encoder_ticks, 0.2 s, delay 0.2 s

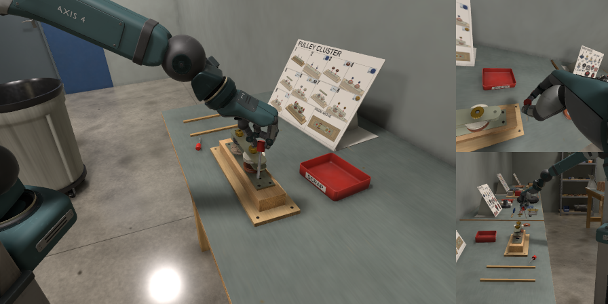R joints 76 10 109 20 28, 225 -536 196, 30 -4 -95, -14 -99 0, 4, tips 16 33 124, 16 59 125, 7 45 62. Torso joints 580. Base. Camera -321 -594 505, 84 20 -51, 19 -98 -7
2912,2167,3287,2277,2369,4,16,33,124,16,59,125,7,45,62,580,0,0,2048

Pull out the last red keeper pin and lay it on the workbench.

2932,2181,3257,2321,2226,0,19,58,114,20,35,115,7,45,62,580,0,0,2048
